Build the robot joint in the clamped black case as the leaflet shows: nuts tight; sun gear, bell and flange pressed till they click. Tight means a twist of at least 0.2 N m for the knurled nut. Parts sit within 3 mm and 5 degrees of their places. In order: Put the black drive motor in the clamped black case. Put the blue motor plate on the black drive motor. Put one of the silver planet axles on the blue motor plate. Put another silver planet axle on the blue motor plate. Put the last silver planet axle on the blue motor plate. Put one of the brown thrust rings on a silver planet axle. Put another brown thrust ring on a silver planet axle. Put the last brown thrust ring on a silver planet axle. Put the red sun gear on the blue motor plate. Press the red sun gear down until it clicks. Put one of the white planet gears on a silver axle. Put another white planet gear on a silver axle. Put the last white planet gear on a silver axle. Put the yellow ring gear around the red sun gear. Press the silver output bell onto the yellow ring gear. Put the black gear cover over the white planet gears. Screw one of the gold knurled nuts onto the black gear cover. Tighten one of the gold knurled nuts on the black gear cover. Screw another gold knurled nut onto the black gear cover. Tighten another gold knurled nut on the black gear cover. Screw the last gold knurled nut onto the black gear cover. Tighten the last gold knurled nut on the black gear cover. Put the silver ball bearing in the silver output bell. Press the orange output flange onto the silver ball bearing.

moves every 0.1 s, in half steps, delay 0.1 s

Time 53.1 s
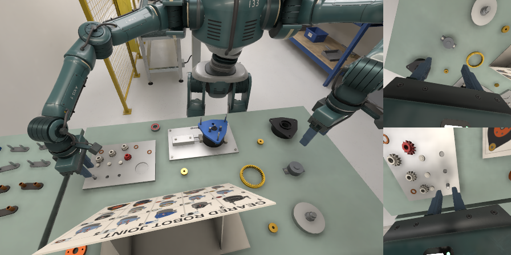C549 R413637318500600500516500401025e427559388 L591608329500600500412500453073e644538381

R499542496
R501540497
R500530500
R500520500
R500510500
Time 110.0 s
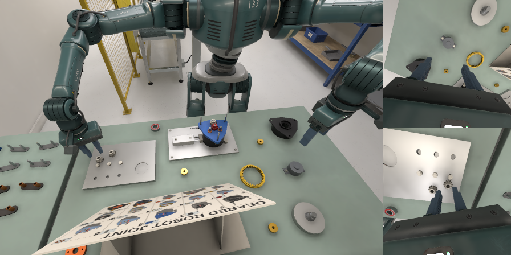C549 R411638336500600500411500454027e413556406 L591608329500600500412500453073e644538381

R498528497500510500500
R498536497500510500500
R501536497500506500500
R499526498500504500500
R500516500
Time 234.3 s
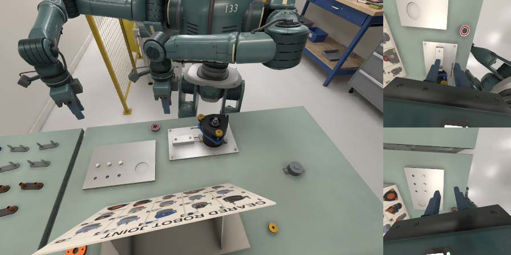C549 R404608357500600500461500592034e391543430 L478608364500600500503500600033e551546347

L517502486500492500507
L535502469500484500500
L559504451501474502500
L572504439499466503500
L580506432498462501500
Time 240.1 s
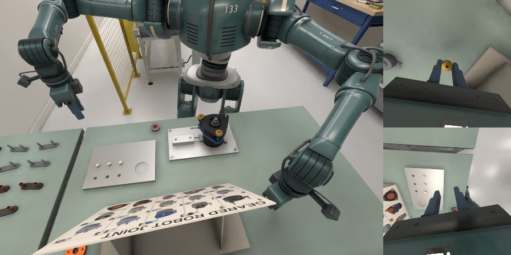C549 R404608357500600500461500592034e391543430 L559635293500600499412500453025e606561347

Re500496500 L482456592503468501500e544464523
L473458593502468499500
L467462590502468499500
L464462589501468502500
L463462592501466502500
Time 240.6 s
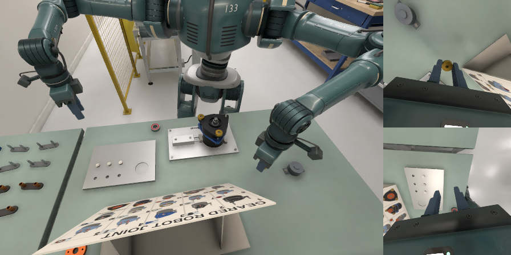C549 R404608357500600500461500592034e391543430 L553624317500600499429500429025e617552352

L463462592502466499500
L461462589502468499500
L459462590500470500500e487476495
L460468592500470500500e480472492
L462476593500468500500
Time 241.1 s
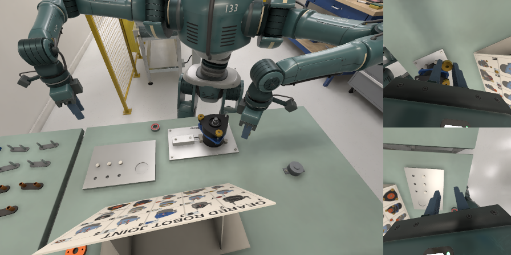C549 R404608357500600500461500592034e391543430 L543613342500600499453499411025e617547353

L462490593501468502500
L462502593501468502500
L465514584500470500500
L471524565500476500500
L484530540503486501500
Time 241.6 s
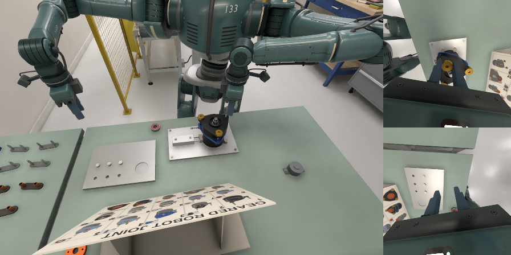C549 R404608357500600500461500592034e391543430 L534613366500600499480499402025e606544348

L494530516503492501500
L499520503500466500500
L500508500498422501500e502500499
L500500500498396501500e498496501
L502500499500392500500
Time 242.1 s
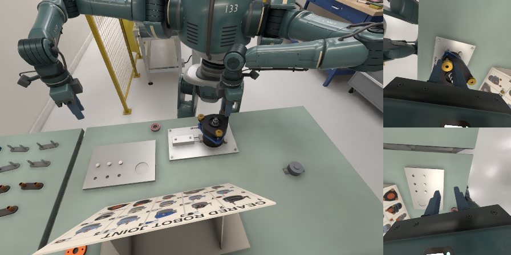C549 R404608357500600500461500592034e391543430 L532619370500600500522500402025e602547346

L502500499500390500500
L500500500499388498500e499500498
L500500500497388499500
L499500498498388501500
L500500500500390500500e500500500
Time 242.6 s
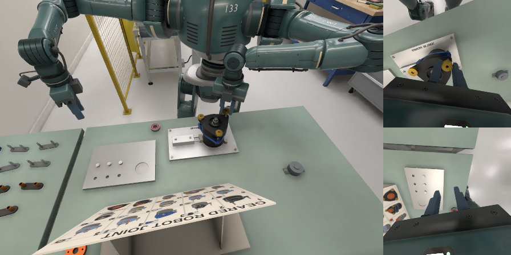C549 R404608357500600500461500592034e391543430 L532619370500600500595500470025e602547346

L500498500500390500500
L498498501498390501500
L500500500500392500500e503502501
L500500500500422500500
L500500500499466498500
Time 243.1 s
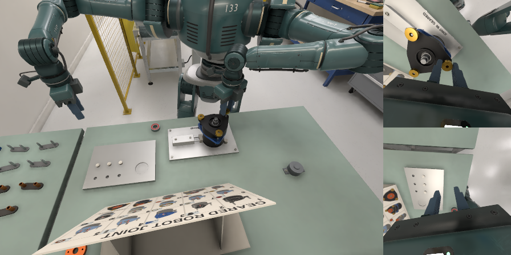C549 R404608357500600500461500592034e391543430 L532619370500600500577500563025e602548346

hold
hold
L503502501
L506504501
L504508502
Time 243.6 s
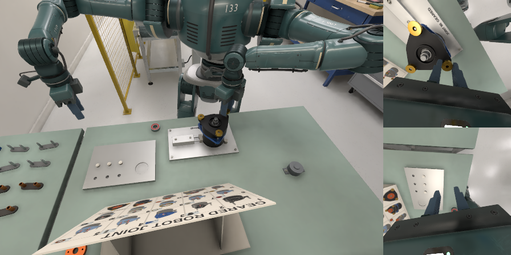C549 R404608357500600500461500592034e391543430 L533619370500600500572500569025e602548346

L501510502
L500512500
L500514500
L500512500
L500508500
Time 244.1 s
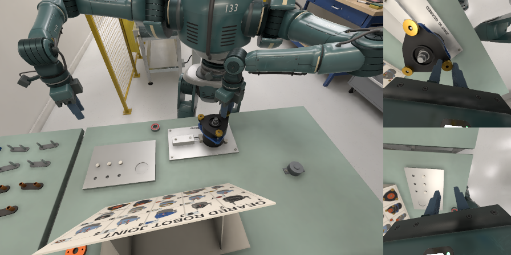C549 R404608357500600500461500592034e391543430 L533622370500600500572500569025e602550346

hold
hold
L500506500
L499506498501506502500
L499506498501544502500
L499506498500584500500
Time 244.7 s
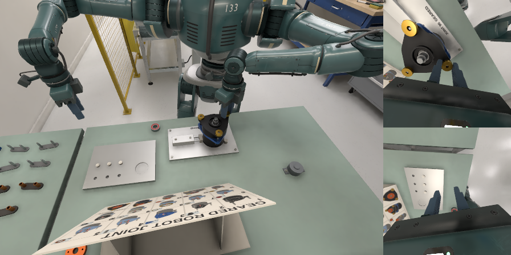C549 R404608357500600499461500592034e391543430 L533622370500600500576500565025e602550346

L499504498500606500500e497492499
L499504498502608499500
L499504498502608499500
L499504498502610499500e499494498
L499504498500608500500
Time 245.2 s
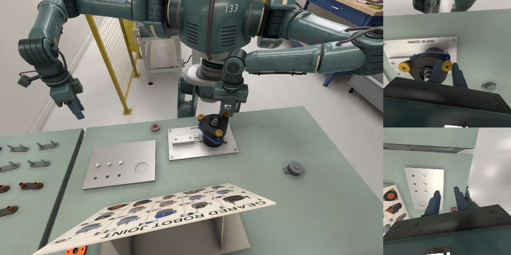C549 R405608357500600500461500592034e391543430 L533622370500600500597500475025e602549346

L499504498501610502500e498492501
L499504498503608501500
L499504498500610500500
L499504498500610500500
L499504498502610499500e497492499
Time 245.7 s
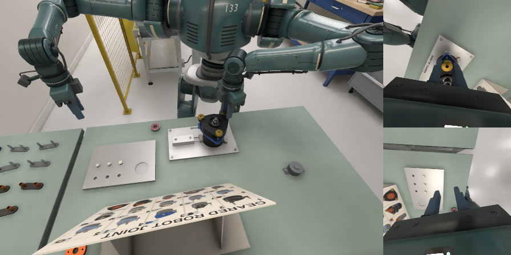C549 R404608357500600500461500592034e391543430 L533622370500600500530500405025e601547346

L499504498502610499500
L499504498502610499500
L499504498501608502500e498494501
L499504498503610501500
L499504498502610499500
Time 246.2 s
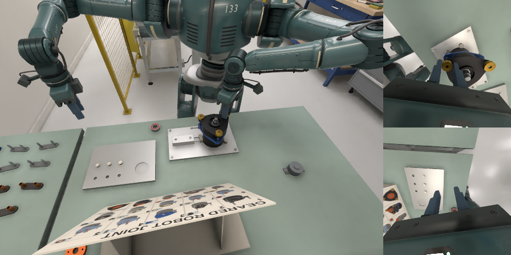C549 R404607357500600499461500592034e391543430 L533622370500600500428500430025e601545346

L499504498500608500500
L499504498500610500500e497494499
L499504498502608499500
L499504498502608499500
L499504498502610499500
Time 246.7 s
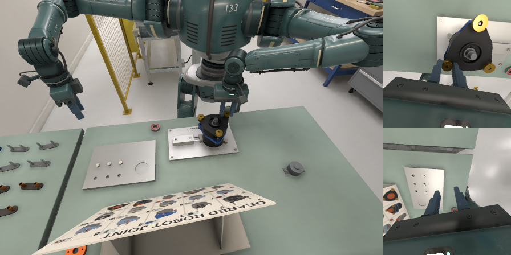C549 R404608357500600500461500592034e391543430 L533622370500600500401500513025e600544346

L499502498500610500500e496492501
L499502498500610500500
L499502498502608499500
L499502498502608499500
L499502498500608500500e500494500
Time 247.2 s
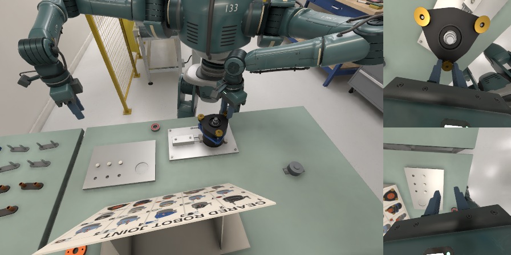C549 R404608357500600500461500592034e391543430 L533622370500600500459500591025e600543346

L499502498500602500500
L499502498500564500500
L499502498500522500500
hold
hold
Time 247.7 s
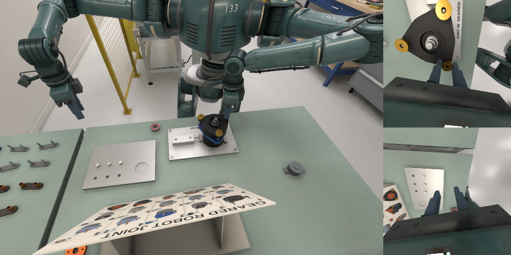C549 R404608357500600500461500592034e391543430 L533622370500600500516500599025e600542346

L499502498500454500510
L499502498500408500506e502502499
L500502500500390500500
L500500500498388501500
L500500500498388501500e503502501
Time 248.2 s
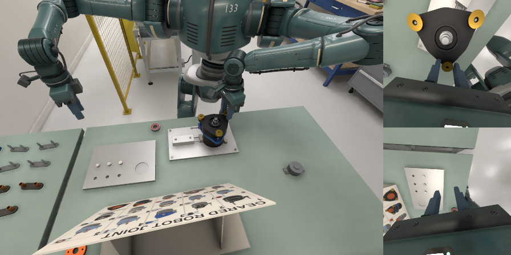C549 R404608357500600500461500592034e391543430 L533623370500600500454500589031e600543346

L500500500500388500500
L500500500500390500500
L500500500498388501500e500504500
L501500502498388501500
L500500500500388500500
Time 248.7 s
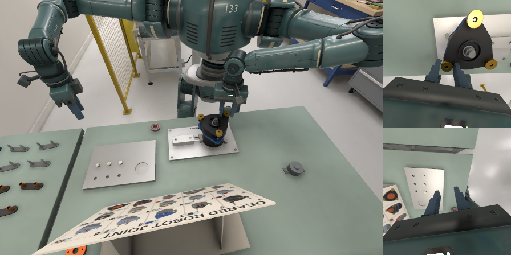C549 R404608357500600500461500592034e391543430 L533623370500600500400500504031e600544346

L500500500500390500500e500504500
L500500500498388501500
L500500500498390501500
L500500500500388500500e500506500
L500502500500388500500
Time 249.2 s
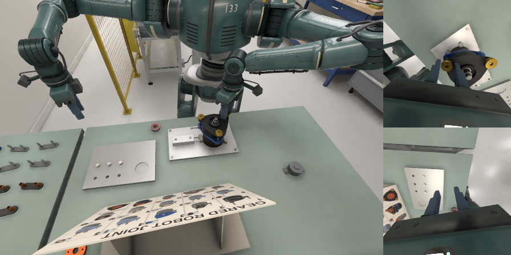C549 R404608357500600500461500592034e391543430 L533623370500600500446500416031e601546346

L500502500498390501500
L500500500497388499500e499504498
L500498500500388500500
L500500500500388500500
L500502500500388500500e500504500
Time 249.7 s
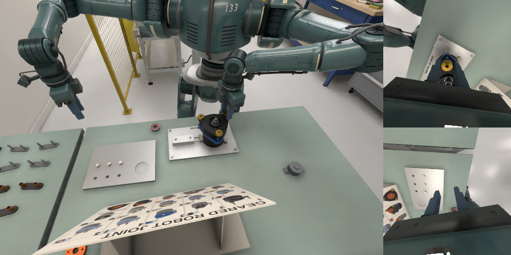C549 R404608357500600500461500592034e391543430 L533623370500600500546500411031e601547346

L500500500498390501500
L500500500497388499500
L500500500500390500500e498508501
L500500500500404500484
L500500500500480500500
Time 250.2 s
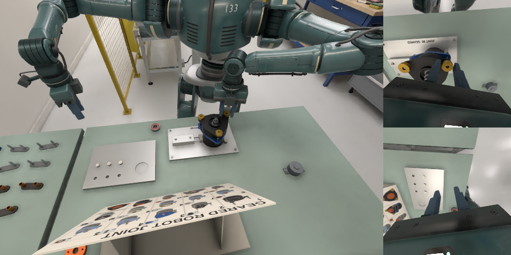C549 R404608357500600500461500592034e391543430 L533623370500600500600500493031e602549346

L500500500500564500500e496492501
L500500500502604499500
L500500500502612499500
L500500500500614500500e502492499
L500500500501612502500
